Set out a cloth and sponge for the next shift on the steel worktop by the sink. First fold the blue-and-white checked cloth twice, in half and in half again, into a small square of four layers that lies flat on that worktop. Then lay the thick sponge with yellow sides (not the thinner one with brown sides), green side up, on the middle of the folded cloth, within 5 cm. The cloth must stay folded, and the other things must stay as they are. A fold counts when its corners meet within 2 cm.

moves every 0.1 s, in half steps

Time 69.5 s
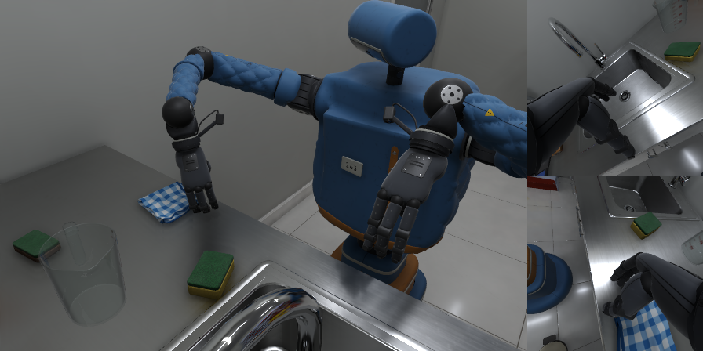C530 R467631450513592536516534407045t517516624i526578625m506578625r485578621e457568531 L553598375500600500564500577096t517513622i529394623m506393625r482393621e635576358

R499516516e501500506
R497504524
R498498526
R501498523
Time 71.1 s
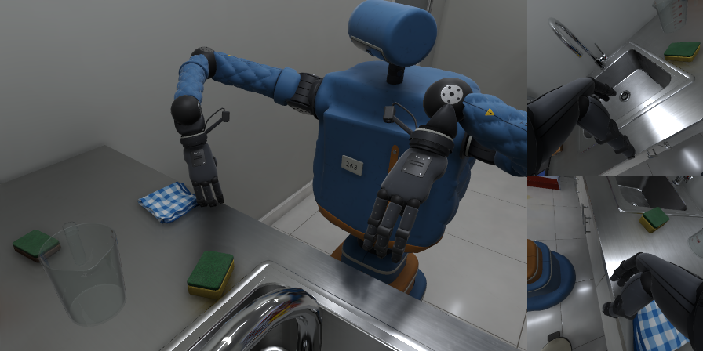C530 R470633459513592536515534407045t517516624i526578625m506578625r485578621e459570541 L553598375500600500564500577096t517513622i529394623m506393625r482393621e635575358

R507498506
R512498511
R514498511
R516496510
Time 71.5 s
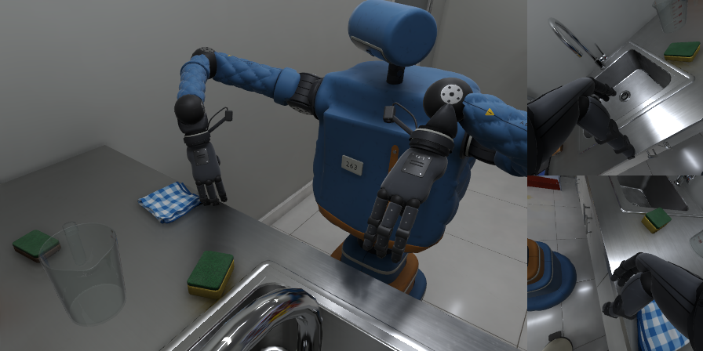C530 R471633461513592536515534407045t517516624i526578625m506578625r485578621e459571542 L553598375500600500564500577096t517513622i529394623m506393625r482393621e635575358

R521492505
R523486499
R514468493
R504452493500502502500
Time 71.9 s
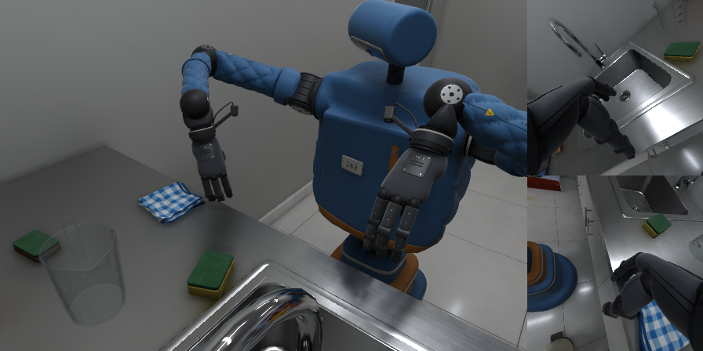C530 R475628460513592536515534407045t517516624i526578625m506578625r485578621e459569542 L553598375500600500564500577096t517513622i529394623m506393625r482393621e635575358

R485456495497512505500
R468470497494520507500
R461486500494524509500
R461496502494526511500
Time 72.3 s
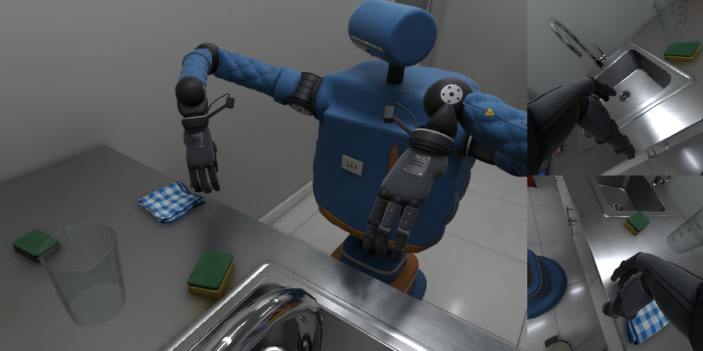C530 R468623459513595530498530405045t517516624i526578625m506578625r485578621e461568545 L553598375500600500564500577096t517513622i529394623m506393625r482393621e635575358

R461498502494528511500
R461498502494526511500
R465500503495524511500e500512508
R471500502496520509500
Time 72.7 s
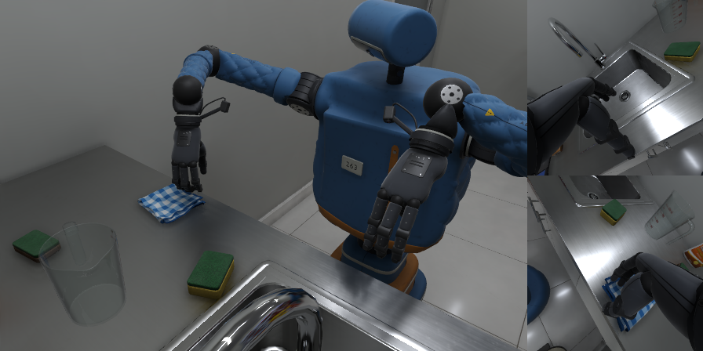C530 R459624459511597523477525406045t517516624i526578625m506578625r485578621e461571548 L553598375500600500564500577096t517513622i529394623m506393625r482393621e635575358

R485498501497510505500
hold
hold
R502498500
R504500501502500502500
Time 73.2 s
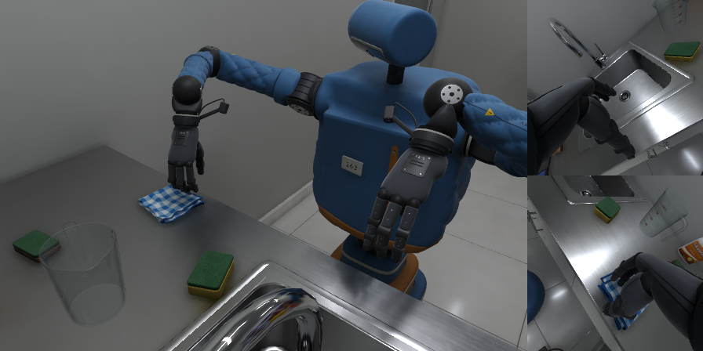C530 R457623459510597522474524406045t517516624i526578625m506578625r485578621e461571549 L553598375500600500564500577096t517513622i529394623m506393625r482393621e635575358

R511506496505498515500
R521514490506494528500
R523518489509490533500
R521520490510490531500
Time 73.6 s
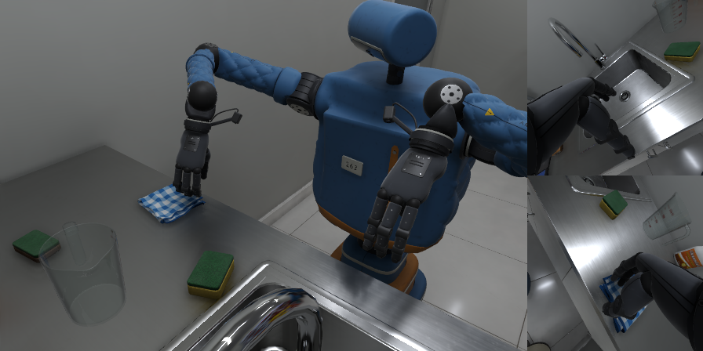C530 R460627457492596527474524406045t517516624i526578625m506578625r485578621e461567545 L553598375500600500564500577096t517513622i529394623m506393625r482393621e635575358

R513518495504496519500
R504514499
R496512499
R495512495
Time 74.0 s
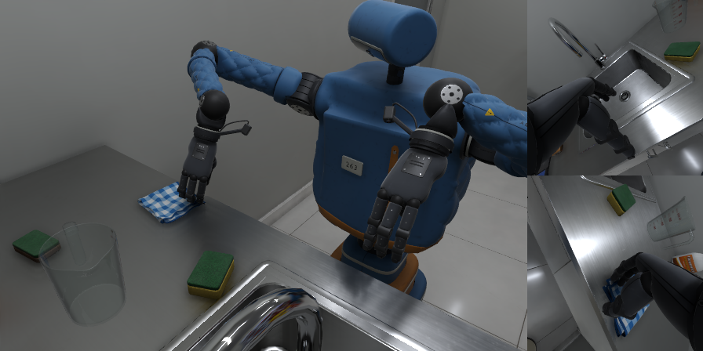C530 R460631456483594529474524406045t517516624i526578625m506578625r485578621e460566541 L553598375500600500564500577096t517513622i529394623m506393625r482393621e635575358

R497510495
R498510500
R503506505
R507502508
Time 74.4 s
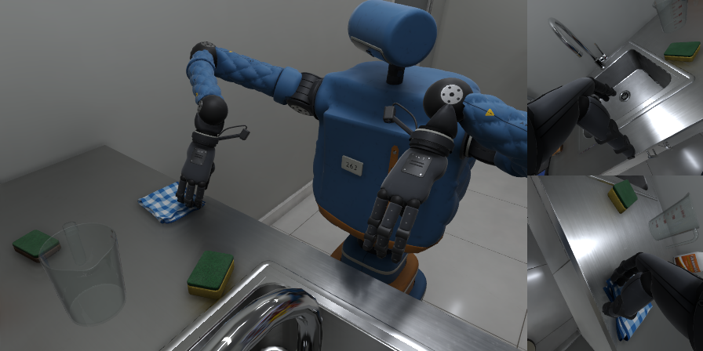C530 R460633456483594529474524406045t517516624i526578625m506578625r485578621e460567541 L553598375500600500564500577096t517513622i529394623m506393625r482393621e635575358

R508500510
R508500512
hold
hold
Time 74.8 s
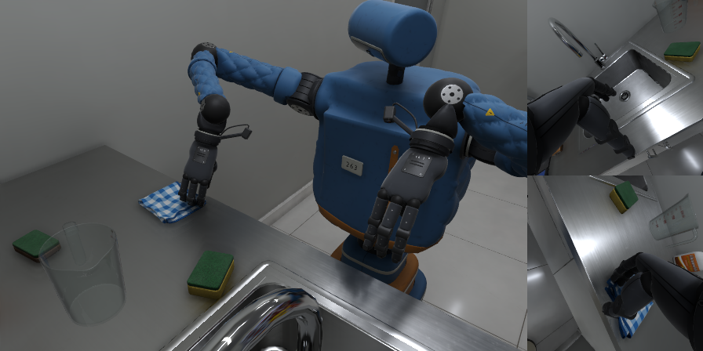C530 R461633457483594528474523406046t517516624i526578625m506578625r485578621e460567542 L553598375500600500564500577096t517513622i529394623m506393625r482393621e635575358

R502500502502498500500
hold
hold
R503482503
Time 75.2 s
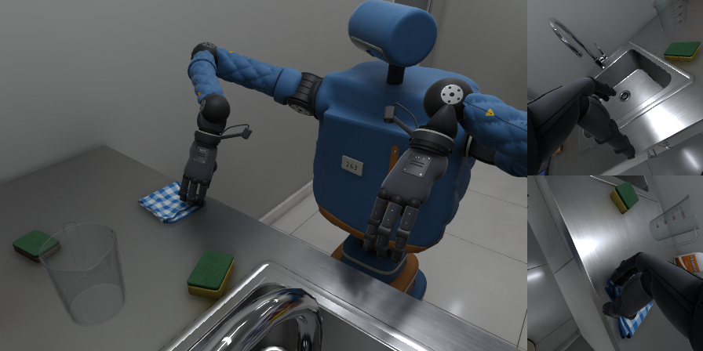C530 R461633457483594528474523406046t517516624i526578625m506578625r485578621e460567542 L553598375500600500564500577096t517513622i529394623m506393625r482393621e635575358

R504462501
R507452497e502486498
R507454497e502490492
R504472499
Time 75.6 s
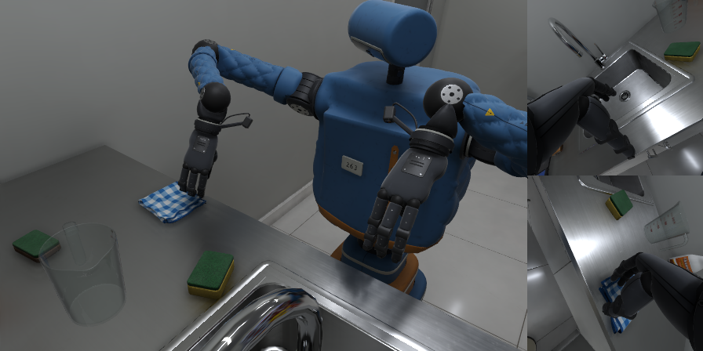C530 R462625457483594529475524406046t517516624i526578625m506578625r485578621e461565542 L553598375500600500564500577096t517513622i529394623m506393625r482393621e635575358

hold
hold
R506492475495502497500t500498500i500502500m500503500r500502500
R512488445488502491500t500492500i501508500m500508500r499508500
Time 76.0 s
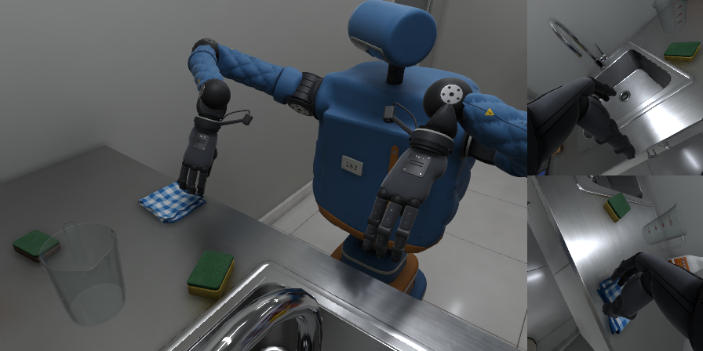C530 R462623454484595527474522406046t517515624i526578625m506578625r485579621e461564541 L553598375500600500564500577096t517513622i529394623m506393625r482393621e635575358

R517486424484500488500t500487500i501513500m500514500r499513500
R520486410481502486500t500483500i502517500m500517500r499516500
R521488402481502486500t500482499i502517500m500518500r498517500
R521492402481502486500t500483498i501513499m500516500r499515500
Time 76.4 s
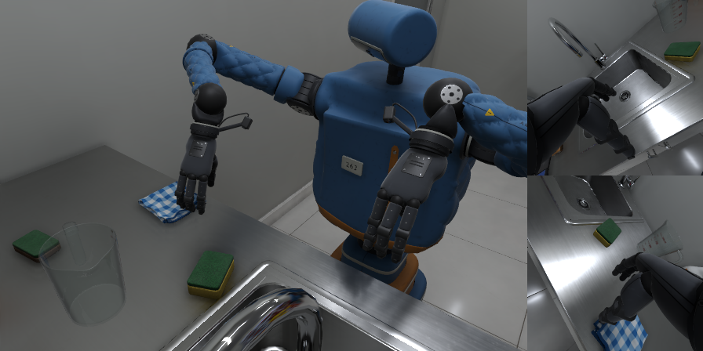C530 R466621434494599515475513404082t516498624i528597625m506597625r483596622e460558527 L553598375500600500564500577096t517513622i529394623m506393625r482393621e635575358

R522496400480502487500i501508499r499511500e496500425
R521500402480500487500i500504499e496512425
R521502402480500487500
R519504402480502487500
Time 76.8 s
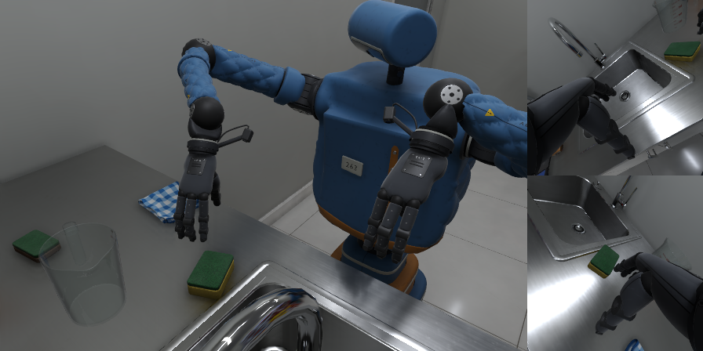C530 R470621414503600503475504403096t516487622i529605624m506606625r482607621e459559511 L553598375500600500564500577096t517513622i529394623m506393625r482393621e635576358

R521502402482502488500
R520502406482502488500
R516502426486502491500
R511500451489502494500
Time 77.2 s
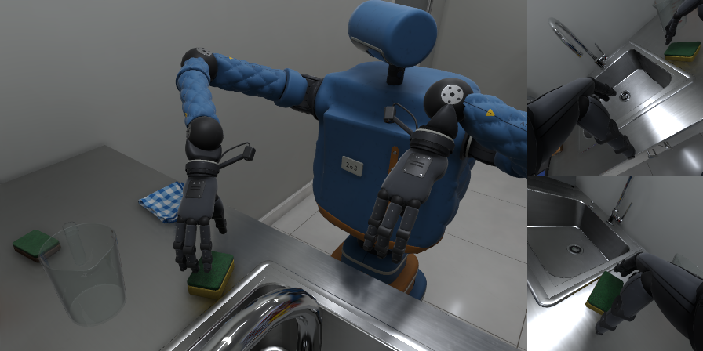C530 R475622391513599490474494404096t516487622i529604624m506607625r482607621e462562495 L553598374500600500564500577096t517513622i529394623m506393625r482393621e635575358

R505498477
hold
R500498502498500502500
hold
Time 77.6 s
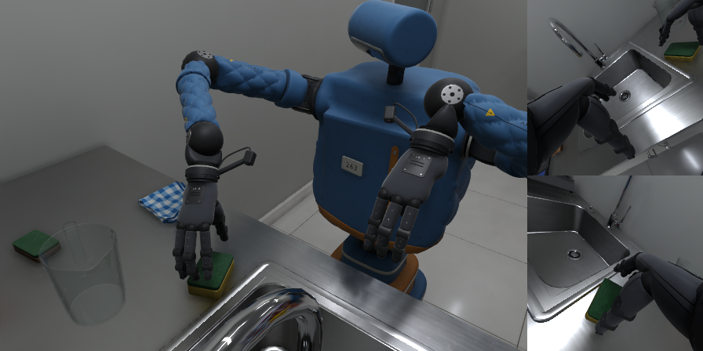C530 R476623387514598487473491404096t516487622i529604624m506607625r482607621e462562493 L553598375500600500564500577096t517513622i529394623m506393625r482393621e635575358

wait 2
R502496502
hold
R501496504
hold
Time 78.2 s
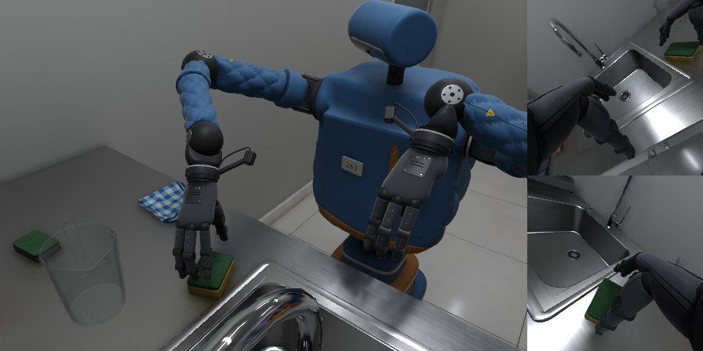C530 R476622388514598487473491404096t516487622i529604624m506607625r482607621e462562493 L553598375500600500564500577096t517513622i529394623m506393625r482393621e635575358

hold
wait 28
R498516498
R497534495
R498538500e495526487
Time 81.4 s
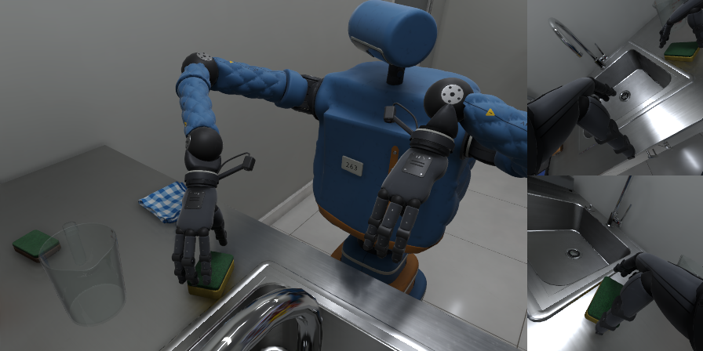C530 R475626387514598487473491404096t516487622i529604624m506607625r482607621e462564492 L553598375500600500564500577096t517513622i529394623m506393625r482393621e635575358

R502534502e496526489
R503530503e495524493
R502526502
R502516502
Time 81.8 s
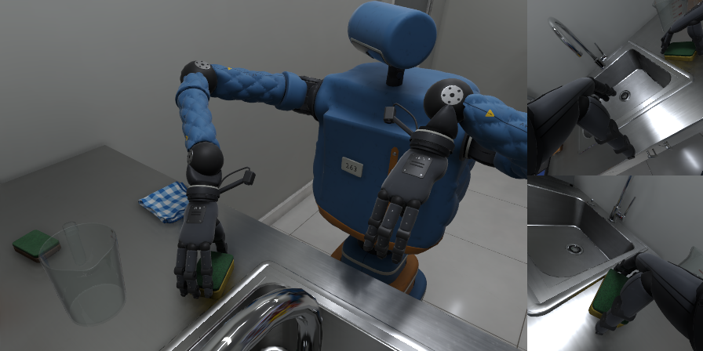C530 R475634387514598487473491404096t516487622i529605624m506607625r482607621e461569491 L553599375500600500564500577096t517513622i529394623m506393625r482393621e634576358

hold
Ri500502499
hold
Rt501501500i500503499
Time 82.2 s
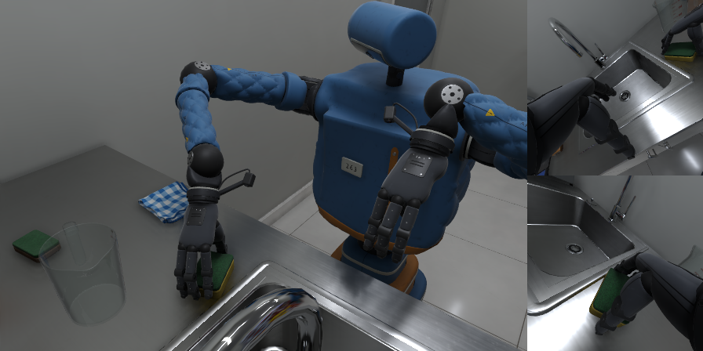C530 R475634387514598487473491404096t517487622i529604624m506607625r482607621e461569491 L553598375500600500564500577096t517513622i529394623m506393625r482393621e634576358

hold
R502500502
hold
R502498500t500499500i500499500
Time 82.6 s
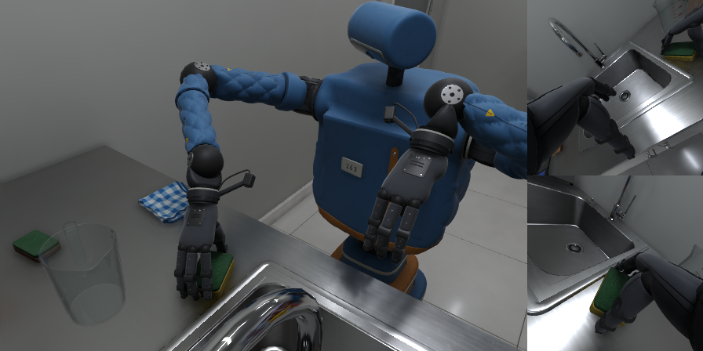C530 R475635387514598487473491404096t517488622i529607623m506607625r482607621e461569491 L553598375500600500564500577096t517513622i529394623m506393625r482393621e634576358

hold
R502498502
hold
Rt500512502i499490502m500495500r501494500
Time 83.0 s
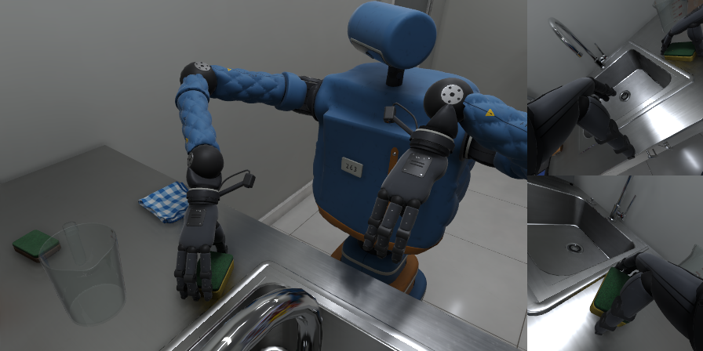C530 R475635387514598487473491404096t517487622i529606623m506607625r482607621e461569491 L553598375500600500564500577096t517513622i529394623m506393625r482393621e634576358

Rm500489500r501489500
Ri499491501m500489499r501489499
Rt500507501i499494501m500490500r501490499
Rt500502500i499494500m500495500r500496500
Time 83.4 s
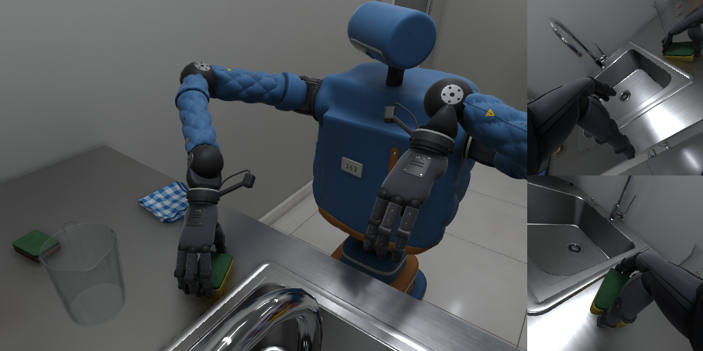C530 R475635387514598487473491404084t517495623i528597625m506596624r483594621e461569491 L553598375500600500564500577096t517513622i529394623m506393625r482393621e634576358

Rt499503500i500499500m500499500r500495500
Rt500507501i500497500m500499500
Rt500511502i500496501m500498500r500495500
hold
Rm500497500
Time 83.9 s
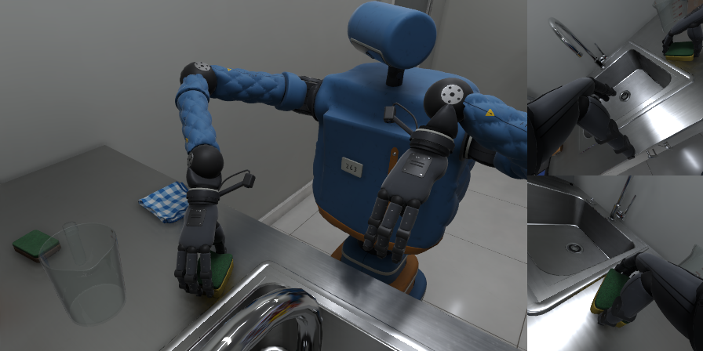C530 R475635387514598487473491404080t517498624i528595625m506595624r483592621e461569491 L553598375500600500564500577096t517513622i529394623m506393625r482393621e634576358

hold
hold
R502472502
R501446504500502500500
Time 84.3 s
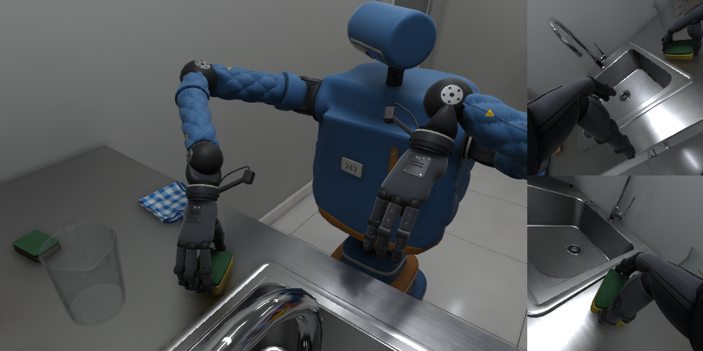C530 R475631387514598487473491404077t517500624i528594625m506594624r483591621e461568491 L553598374500600500564500577096t517513622i529394623m506393625r482393621e634576358

R494434519500504500500i500497500
R483440539500508500500
R471462565500514500500e486488563
R463488584500518500500e481504576
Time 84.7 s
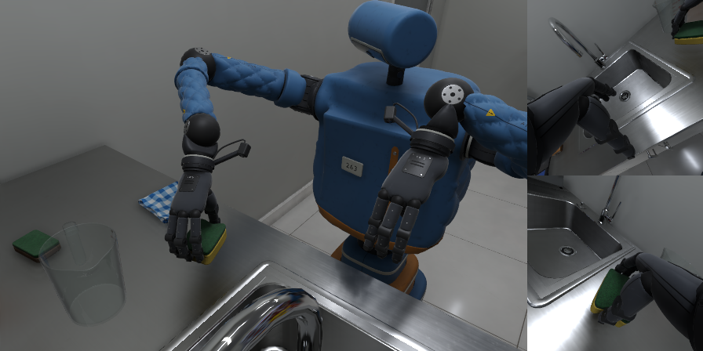C530 R470621397513598485465491407077t517500624i528593625m506594624r483591621e460562501 L553598374500600500564500577096t517513622i529394623m506393625r482393621e635576358

R458498591500520500500
R457500593500520500500
R459498593502520500500e500496586
R459498593502520498500e504500583
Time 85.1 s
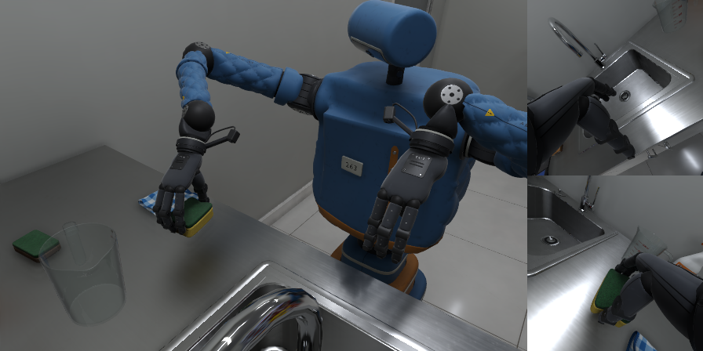C530 R460621418510598483451491414077t517500624i528593625m506594624r483591621e458563522 L553598375500600500564500577096t517513622i529394623m506393625r482393621e635576358

R460498591500520498500
R460500591502520500500
R460500591502520500500
R460498591502520500500
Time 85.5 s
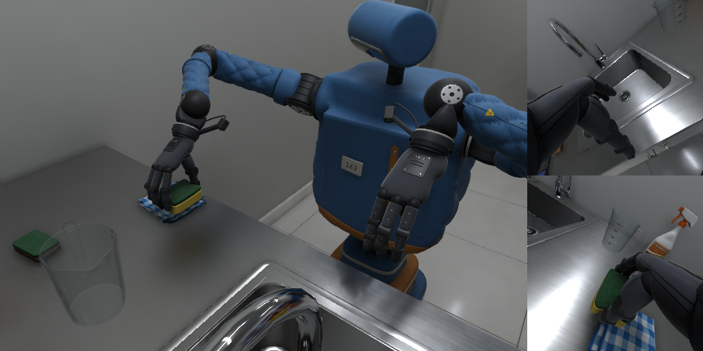C530 R451622438508598482438491422077t517500624i528593625m506594624r483591621e460569543 L553598375500600500564500577096t517513622i529394623m506393625r482393621e635576358

R460498591502520500500
R461500586502518500500
R475512558500512500500
R490524528
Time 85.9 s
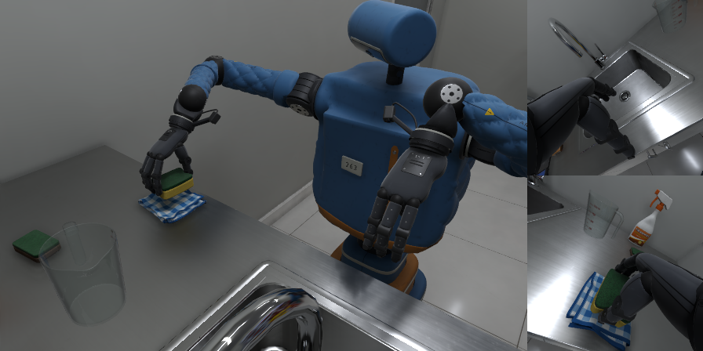C530 R444624453506598480429491430077t517500624i528593625m506594624r483591621e464581558 L553598375500600500564500577096t517513622i529394623m506393625r482393621e635576358

R498518510502502500500
R500504502
hold
hold
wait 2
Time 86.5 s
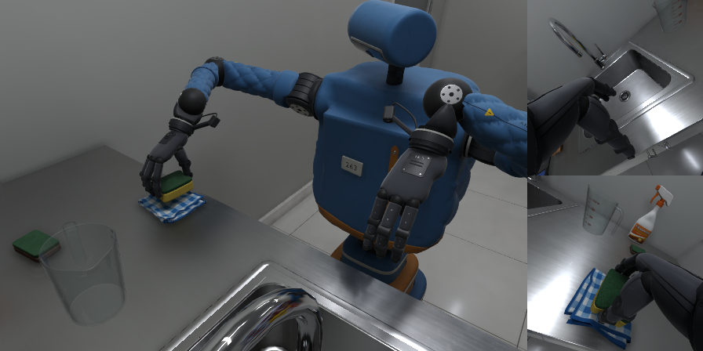C530 R443626454506598481429491430077t517500624i528593625m506594624r483591621e465582559 L553598375500600500564500577096t517513622i529394623m506393625r482393621e635576358

hold
R502496498
hold
R504496501
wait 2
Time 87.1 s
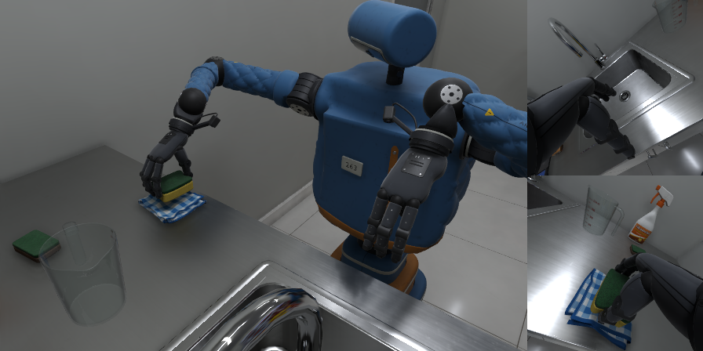C530 R443626454506598481429491430077t517500624i528593625m506594624r483591621e465582559 L553598375500600500564500577096t517513622i529394623m506393625r482393621e635576358

R504512501
R506526499
R504526499
R502520500
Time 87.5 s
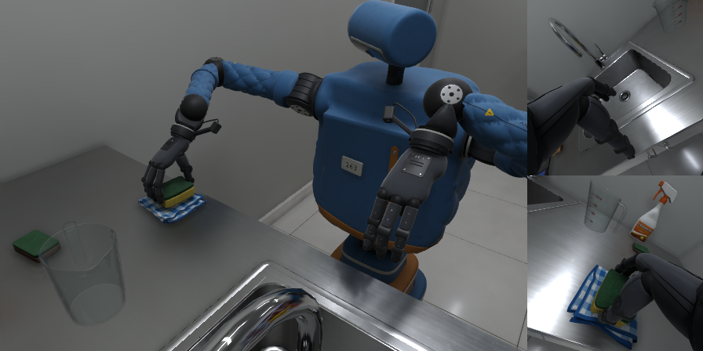C530 R444630454506598481429491430077t517500624i528593625m506594624r483591621e464582559 L553598375500600500564500577096t517513622i529394623m506393625r482393621e635576358

hold
R503500503
hold
R502496500
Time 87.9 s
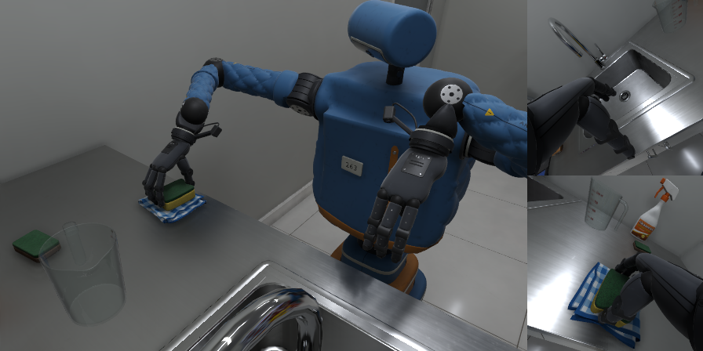C530 R444632454506598481429491430077t517500624i528593625m506594624r483591621e465583559 L553598375500600500564500577096t517513622i529394623m506393625r482393621e635576358

hold
Rt500501500i500501500m500502500r500502501
Rt499493499i501507500m500508500r499508501
Rt500488498i501510499m500512500r499512500
Rt500489498m500510500r499510499
